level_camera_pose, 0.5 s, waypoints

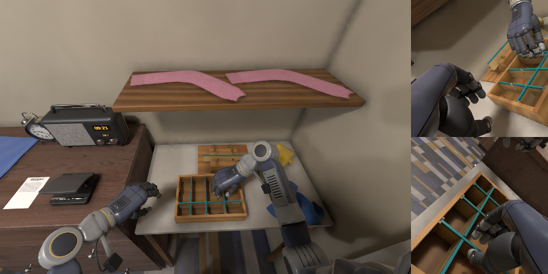R 69 614 313, -5 100 -3, -98 -6 -17, 15, tips 15 32 124, 21 61 125, 4 62 126, -12 62 122, -28 64 109. L -170 536 246, 27 88 39, -50 47 -72, 29, tips 15 -25 124, 21 -69 125, 4 -69 125, -12 -70 122, -28 -72 109. Base. Head -3 44. Camera 1474, 0 70 71, 100 0 0
R517653328495600497402494483015t500500500i500500500m500500500r500500500l500500500 L458634311527588539450547428029t500500500i500500500m500500500r500500500l500500500 B500500500 E500500

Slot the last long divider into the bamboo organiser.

R517646331493600498400493494014
